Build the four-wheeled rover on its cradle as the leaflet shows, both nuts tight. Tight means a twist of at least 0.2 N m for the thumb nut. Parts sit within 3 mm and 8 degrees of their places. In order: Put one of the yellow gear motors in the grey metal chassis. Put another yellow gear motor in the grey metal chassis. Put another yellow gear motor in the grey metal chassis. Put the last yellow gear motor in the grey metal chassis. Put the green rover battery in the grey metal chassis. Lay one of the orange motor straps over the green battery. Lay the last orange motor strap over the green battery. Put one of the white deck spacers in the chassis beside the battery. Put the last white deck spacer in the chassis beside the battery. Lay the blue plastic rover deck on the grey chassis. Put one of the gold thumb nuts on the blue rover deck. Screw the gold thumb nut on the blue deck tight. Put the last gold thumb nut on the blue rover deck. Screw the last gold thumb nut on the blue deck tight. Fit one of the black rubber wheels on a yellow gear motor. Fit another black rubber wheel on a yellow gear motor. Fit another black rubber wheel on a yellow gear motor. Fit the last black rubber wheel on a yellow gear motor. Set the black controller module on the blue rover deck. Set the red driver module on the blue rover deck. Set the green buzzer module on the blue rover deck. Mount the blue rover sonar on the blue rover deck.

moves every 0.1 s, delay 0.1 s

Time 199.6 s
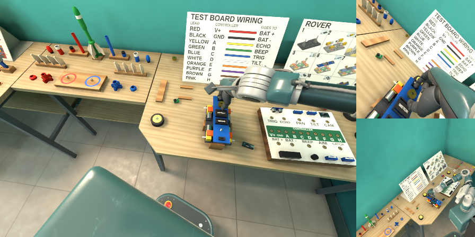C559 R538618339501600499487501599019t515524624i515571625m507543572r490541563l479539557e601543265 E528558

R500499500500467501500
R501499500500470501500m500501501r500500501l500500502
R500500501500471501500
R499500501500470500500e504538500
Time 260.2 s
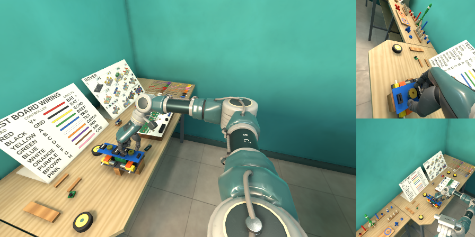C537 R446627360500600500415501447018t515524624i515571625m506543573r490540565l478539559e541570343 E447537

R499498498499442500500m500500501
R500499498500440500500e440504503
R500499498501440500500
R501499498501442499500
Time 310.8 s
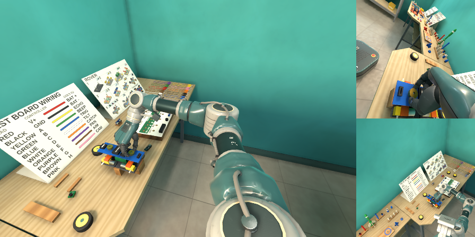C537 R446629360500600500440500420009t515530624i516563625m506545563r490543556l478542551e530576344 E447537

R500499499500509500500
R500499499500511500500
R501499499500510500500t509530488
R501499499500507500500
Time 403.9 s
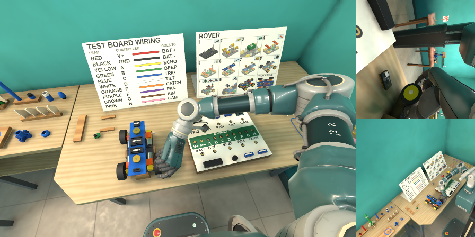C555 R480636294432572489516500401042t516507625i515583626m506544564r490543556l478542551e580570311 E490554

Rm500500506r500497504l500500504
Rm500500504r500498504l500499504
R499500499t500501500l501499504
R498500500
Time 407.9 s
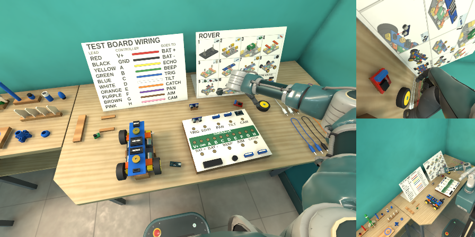C555 R591639376566571476534500594050t515502625i515591626m506543574r490540566l479539560e594571299 E490554

hold
R499500499
hold
R500500499
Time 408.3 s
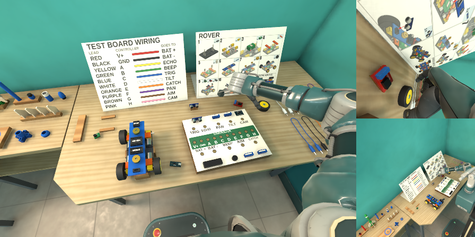C555 R592640376566571476534500594050t515502625i515591626m506543574r490540566l479539560e594572299 E490554

R504503497500500499500
R509507496
R512511495501500499500e502501498
R514512494501500499500
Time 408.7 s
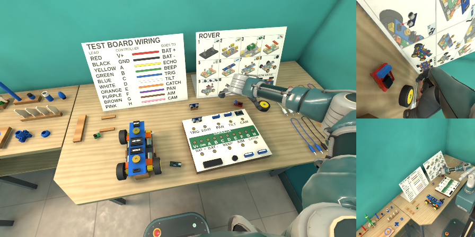C555 R594642375567571476534500594050t515502625i515591626m506543574r490540566l479539560e595573299 E490554

R511509495500500499500
R506506496
R502503497
hold
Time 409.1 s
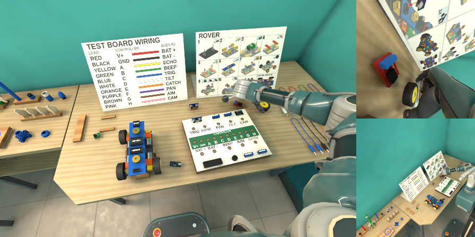C555 R599646374567570476534500594050t515502625i515591626m506543574r490540566l479539560e595573298 E490554

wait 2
Rt500504500i500496500
hold
Rt500504500i500496500
Rt500504500i500496500
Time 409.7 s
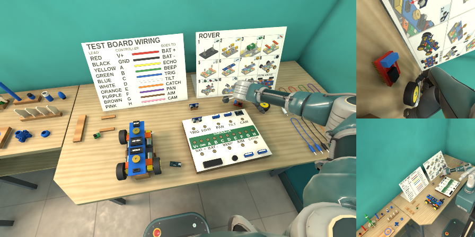C555 R599647373567570476534500594046t515505625i515588626m506543574r490540566l479539560e596573297 E490554

Rt500504500i500496500
Ri500496500
Rt500503500i500496500
Rt500503500i500495500
Rt500503500
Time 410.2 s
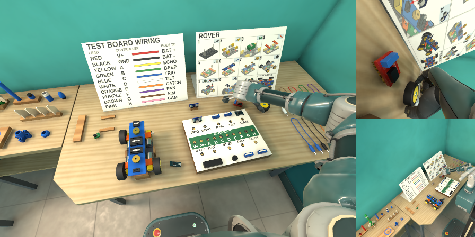C555 R599647373567570476534500594037t515510625i515582626m506543574r490540566l479539560e596573297 E490554

Rt500499500i500499500
Rt501508499i501491499m500500499r500500499l500500499
Rt501518498i501482497m500500497r500500497l500500497
Rt501525496i502476495
Rt501524496m500500497r500500497l501500497
Rt501527495i503475495m500500497r500500497l501501497
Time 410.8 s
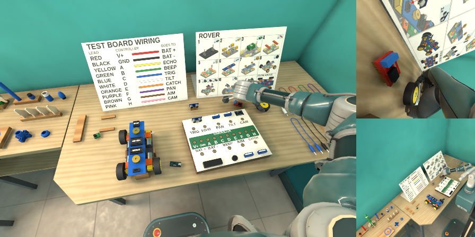C555 R599647373567570476534500594034t515512624i515579625m506543571r490540563l479539557e596573297 E490554

Rm500500497r500500497
Rm500500497r500500497l500500498
Rt502526495m500500497r500500497l500500498
hold
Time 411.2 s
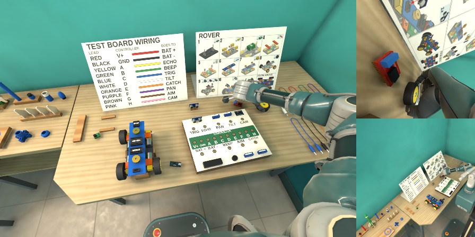C555 R599647373567570476534500594033t515513624i515579625m506543567r490540560l479540554e596573297 E490554

R499494499m500500497r500501498l500501498
R499487499
R498471499501499502500
R496451498502496507500i503474494m500501499r499501499l500501499
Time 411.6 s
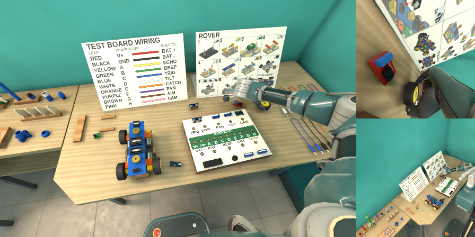C555 R599643373567570476534500594033t515513624i515579625m506543564r490541557l479541552e596572297 E490554

R491438496503493511500
R485436493504491513500e524474473
R476439492504491515500m500501499r500501499e519477476
R467444491503491516500e514481481
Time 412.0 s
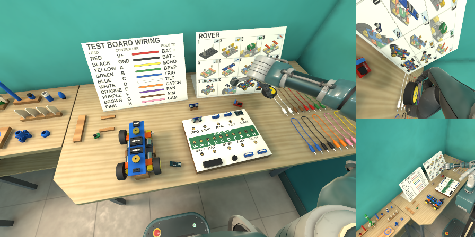C555 R594619372557581487523499597033t515513624i516579625m506544563r490542557l478542551e606563288 E490554

R459452489503491517500
R453460486503491519500
R447469484503491520500
R443479482503491520500
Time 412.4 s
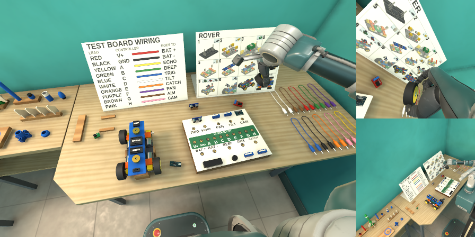C555 R576600368535594498510499599034t515513624i516579625m506545563r490542556l478542551e610556281 E490554

R441488481503491521500
R441496480502491521500
R441503480502492522500
R441510479502492522500
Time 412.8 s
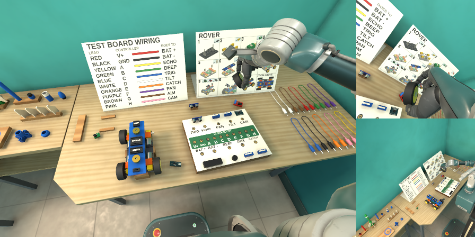C555 R550596360506600505497495600034t515513624i516579625m506545563r490542556l478542551e611556279 E490554

R442516478502492522500e502504497
R444521478502493522500
R446525478502494522500
R447530477502494522500
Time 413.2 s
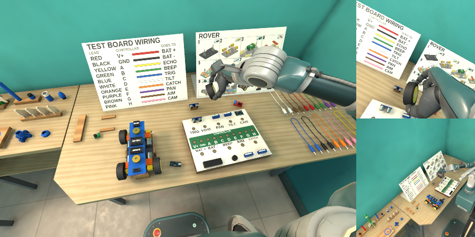C555 R525603351474596507489490599034t515513624i516579625m506545563r490542556l478542551e612558279 E490554

R449534476502494521500
R451537476502495520500
R453540475503495519500
R455543474503495518500
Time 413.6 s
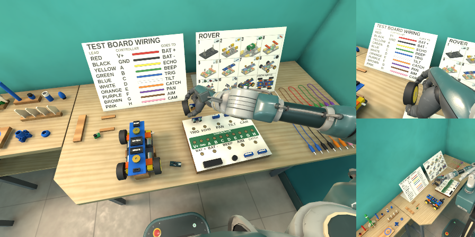C555 R503617342447584507485482597034t515513624i516579625m506545563r490542556l478542551e609568282 E490554

R458544475502496517500t503525495r500501500
R460543476502496515500
R466533480502497511500e482545493
R476518488501499506500e486529496
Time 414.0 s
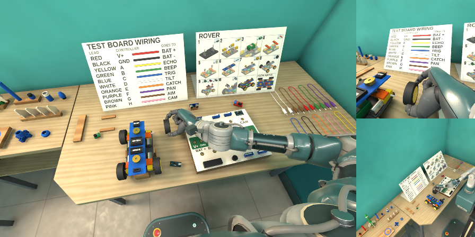C555 R485634332428570505483476595034t516513624i516579625m506545563r490543556l478542551e602589282 E490554

R486506495501500503500e492514499
hold
hold
R500500499
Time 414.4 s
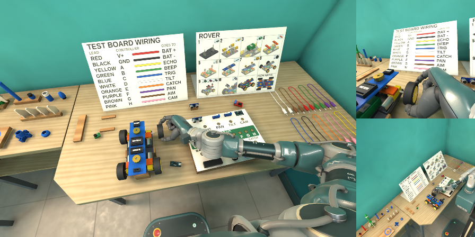C555 R481637330426567506484474595034t516513624i516579625m506545563r490543556l478542551e598597281 E490554

hold
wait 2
R497500498500500499500
R494500497500501499500
R493500497500501498500
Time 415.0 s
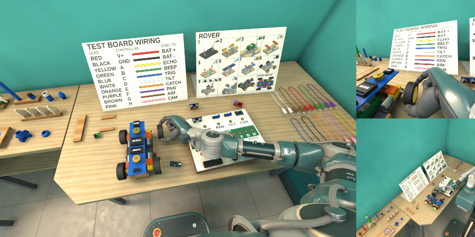C555 R480637330426567506484474595034t516513624i516579625m506545563r490543556l478542551e598597281 E490554

R494500497501501498500
R494500497
R494500497500501499500
R494500498
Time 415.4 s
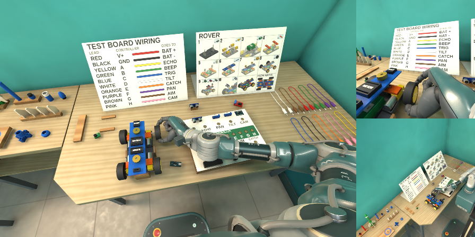C555 R478637329428569507484474595034t516513624i516579625m506545563r490543556l478542551e596598282 E490554

R495500499
R495500499
R495499498
R494499498
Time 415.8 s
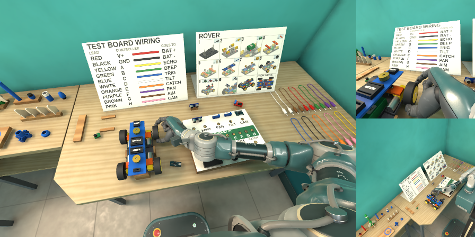C555 R476637329428569507485474595034t516513624i516579625m506545563r490543556l478542551e594600283 E490554

R494500498
R494500498
R494500497
R494500497
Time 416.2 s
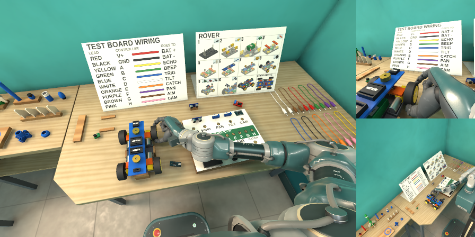C555 R474637329428569507485474595034t515513624i516579625m506545563r490543556l478542551e592601284 E490554

hold
hold
R499500498
hold
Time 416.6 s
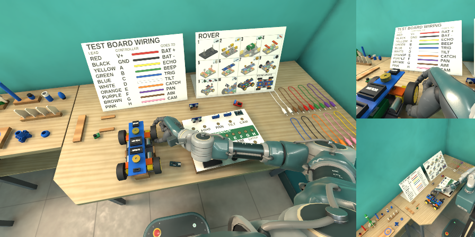C555 R474637329428569507485474595034t514513624i515579625m506545563r490543556l478542551e592601285 E490554

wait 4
R499499499
Rt505525496i502474495
hold
hold
hold
R499500499
hold
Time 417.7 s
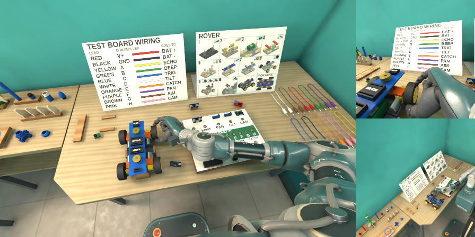C555 R474637329428569507485474595034t515513624i515579625m506545563r490543556l478542551e593600284 E490554

hold
Rt503521497i502479496
Rt501508499i500492499
Rt500499500i500501500
Rt500499500i500501500
Rt500498500i500501500
Rt500498500i500502500
Rt500495500i500505500m500500501r500500501l500500501
Rt500493500i500508500m500499505r500498503l500500503
Rt500495500m500498507l500499503
Rm500498508r500498506l501498505
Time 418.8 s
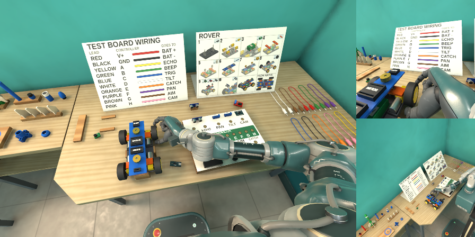C555 R474637329428569507485474595044t514506624i515586625m506545564r490542557l478541552e593601284 E490554

Rm500500506r500499505l500499503
R499500498r500500504
Rt500501500m500501502r500500502l500500502
R499500498r500500502
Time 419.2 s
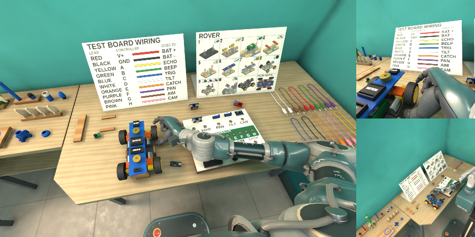C555 R474637329428569507485474595048t515503624i515589625m506544573r490540563l478540557e593601284 E490554

Rm500500501r500500502
R503497499l501500501
R510494499
R524486500500497495500
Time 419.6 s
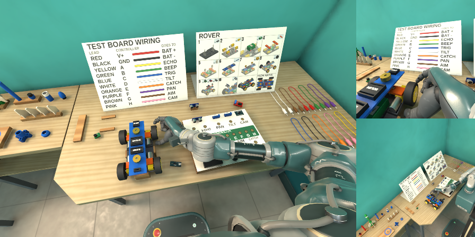C555 R476637329428569507485474595047t515504624i515589625m506544574r490540566l479540559e594600284 E490554

R535479501500494488500l500499501
R537478503500489484500
R532482502500484482500e520445504
R526484501500480483500
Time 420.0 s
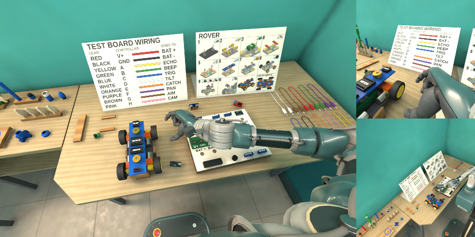C555 R490630329441581500470478593047t515504624i515589625m506544574r490540566l479539560e603584284 E490554

R518489493500477486500
R512494487500476489500
R506499482499475492500
R499503480498473495500
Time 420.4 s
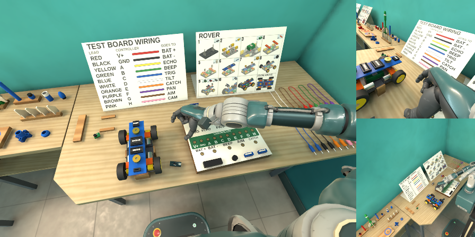C555 R498626325460590484438486577047t515504624i515589625m506544574r490540566l479539560e607565286 E490554

R494507480497473496500
R491511478495471497500e486509517
R490514474492467498500e481520520
R489518473490465499500
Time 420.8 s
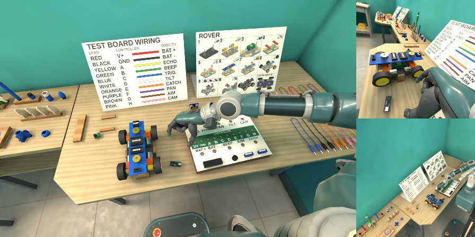C555 R497630316476591465411494546047t515504624i515589625m506544574r490540566l479539560e603562292 E490554

R489521475489467499500
R492518481492477499500
R496512488496490500500
R500506494
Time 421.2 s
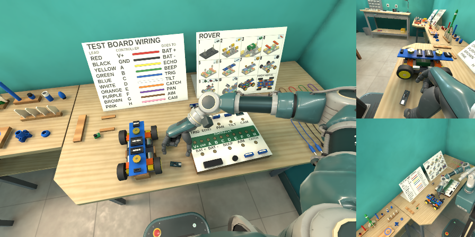C555 R494638306495585448400499508047t515504624i515589625m506544574r490540566l479539560e592571301 E490554

R501503497
hold
hold
R498505497501501499500t500502500i500499500
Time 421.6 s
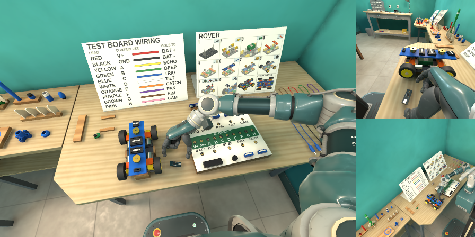C555 R494639306495585447400499508047t515504624i515589625m506544574r490540566l479539560e592572302 E490554

R498512495t500506500i500495500
R499517492500502499500
R499518491t500505500i500495500
R498513492t500504500i500495500
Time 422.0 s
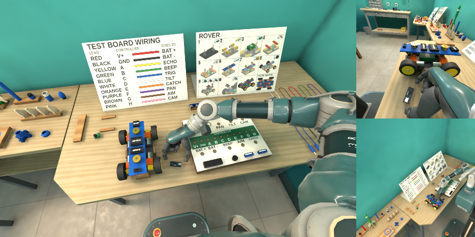C555 R494645304495585447400500510040t515509624i515585625m506544574r490540566l479539560e591574302 E490554

R498508494
R499504496t501511499i501489499m500500498r500500498l500501498
Rt501500500i500498500m500499500r500499500l501500500
Rt500499500i500502500m500500501
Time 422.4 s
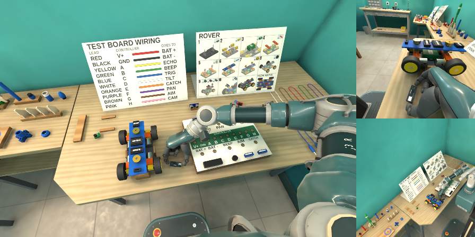C555 R494648302495585448400500510028t515517624i515576625m506544573r490540565l478539559e591576301 E490554

Rm500500501r500500501l500500501
hold
R499501499
R499502499
R499503499
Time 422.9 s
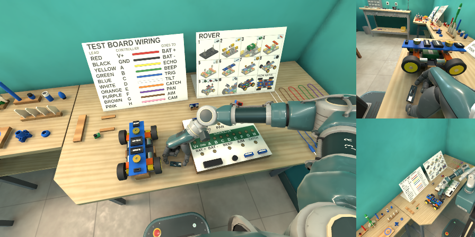C555 R494648302495585448400500510033t515514624i515580625m506543574r490540566l479539560e591576301 E490554

R500504499
R499500499
hold
hold
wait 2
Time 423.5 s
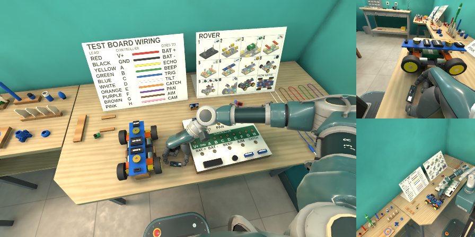C555 R494648302495585448400500510033t515514624i515580625m506543574r490540566l479539560e591577301 E490554

hold
R501498498t500505500i500496500
Rt500506500i500495500
R500498498i500495500
Rt500504500i500496500
Rt500503500i500496500
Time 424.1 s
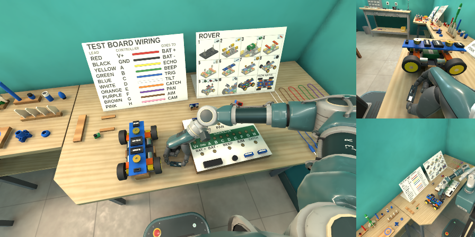C555 R494648301495585448400500510026t515518624i515576625m506543574r490540566l479539560e591576301 E490554

Rt500501500i500498500
Rt500506499i500494499m500500498r500500498l500500499
Rt501511498i501489498m500500497r500500497l501500497
Rt501512498i502488498m500500497r500500497
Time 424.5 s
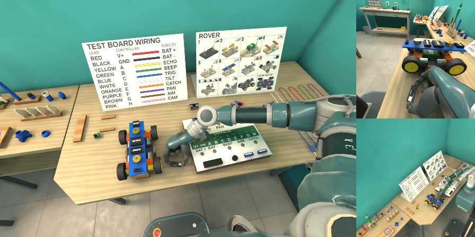C555 R494648301495585448400500510025t515519624i515574625m506543574r490540566l478539559e591576301 E490554

Rt501513498i502487498m500500497r500500497l501501497
Rm500500497r500500497
Rm500500497r500500497l500500498
Rm500500497r500500497l500500498
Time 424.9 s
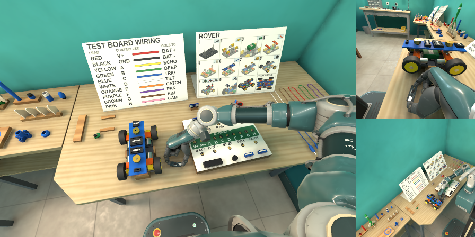C555 R494648301495585448400500510023t515520624i516573625m506544569r490540561l479540555e591576301 E490554

hold
Rm500500497r500501497l500501498
hold
Rm500500497l500501498
Rm500501498r499501499
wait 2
R500500499r500502499
hold
